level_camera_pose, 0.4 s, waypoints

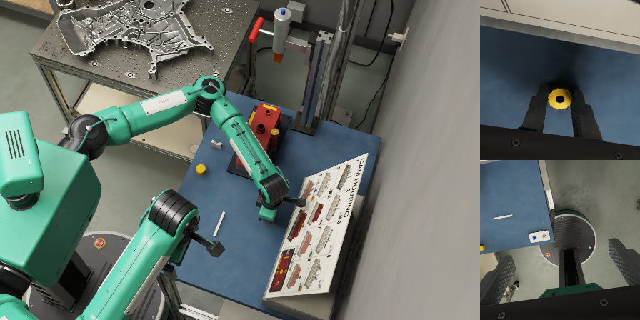R -117 1148 397, 0 100 0, -34 0 -94, 110. L 109 1657 693, 0 100 0, -35 0 -94, 27. Base. Camera 1672, 1 88 48, 100 -1 0
R471787349500600500466500406110 L527914423500600500465500406027 B500500500

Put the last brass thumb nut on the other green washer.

L527911424500600501466501406000
